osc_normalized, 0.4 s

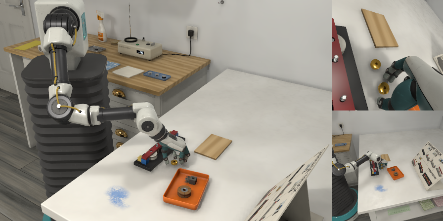R 447 -446 20, 0 1 -100, 99 13 0, 39, tips 15 20 125, 23 73 126, 6 74 126, -10 40 66, -21 39 59. Base. Camera 364 -1542 825, 4 88 -47, 100 -4 1

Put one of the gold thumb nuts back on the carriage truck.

[-0.003, 0.001, -0.018, 0.000, 0.000, 0.000, 0.26, 0.000, 0.019, 0.000, 0.000, -0.018, 0.000, 0.000, -0.017, -0.001, 0.000, 0.000, 0.000, 0.000, 0.000, 0.000, 0.000, 0.000, 0.000]
